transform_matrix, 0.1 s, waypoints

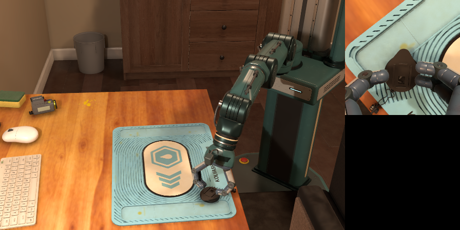R 738 175 27, 42 1 -91, 19 -98 8, 30, tips 0 -23 108, 10 22 109, -10 21 109. Camera 1485 682 798, -65 -55 -52, -65 76 1
matrix: 0.889 0.191 0.416 0.738 0.206 -0.978 0.008 0.175 0.408 0.079 -0.909 0.027; gripper: 0.030; thumb: 0.000 -0.023 0.108; index: 0.010 0.022 0.109; middle: -0.010 0.021 0.109

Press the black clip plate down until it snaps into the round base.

matrix: 0.889 0.191 0.417 0.739 0.205 -0.979 0.012 0.175 0.410 0.075 -0.909 0.027; gripper: 0.028; thumb: 0.000 -0.022 0.108; index: 0.010 0.021 0.109; middle: -0.010 0.022 0.109
